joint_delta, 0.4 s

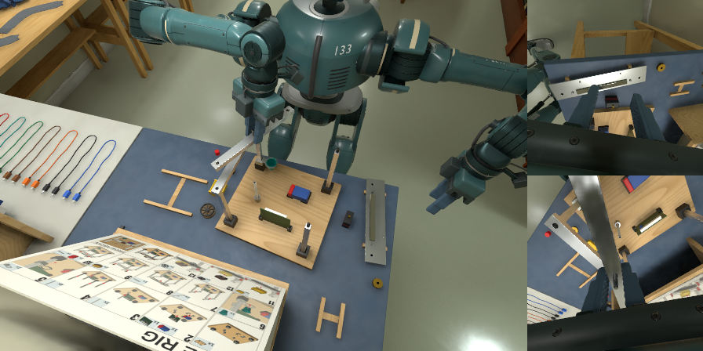R joints 125 26 -92 103 -68 99 -72, 401 -79 300, 18 -11 -98, 51 86 0, 19. L joints 103 88 -87 119 -78 86 -70, 384 355 182, 22 -22 -95, 95 -19 26, 43. Torso joints 346. Base. Camera 775 105 805, -47 -22 -86, -32 94 -6

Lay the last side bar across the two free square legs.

R468316503348455450373481 L500500500500501500500500
